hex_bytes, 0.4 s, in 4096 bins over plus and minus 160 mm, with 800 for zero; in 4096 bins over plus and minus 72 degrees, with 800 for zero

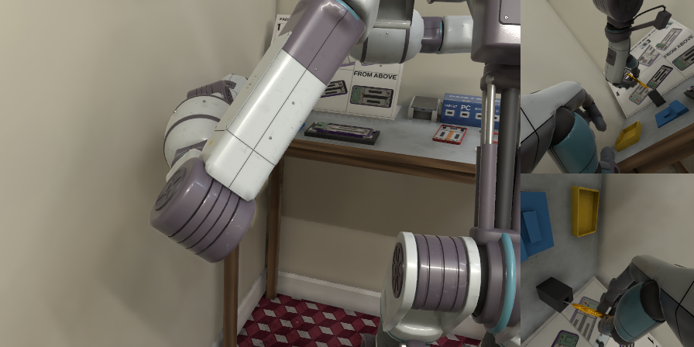R 111 309 1578, 36 43 83, -93 25 28, 2, tips 21 45 153, 33 68 155, 10 68 154. L -46 375 1365, 4 73 68, -15 68 -72, 15, tips 24 -33 133, 26 -83 135, 8 -54 93. Base. Camera 1254, 1 37 93, 100 -3 0

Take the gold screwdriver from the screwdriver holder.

7D98017F6800800800FFF80D8037F9800800800800800800800800800800800800DEC800800800800800800800800800800800800
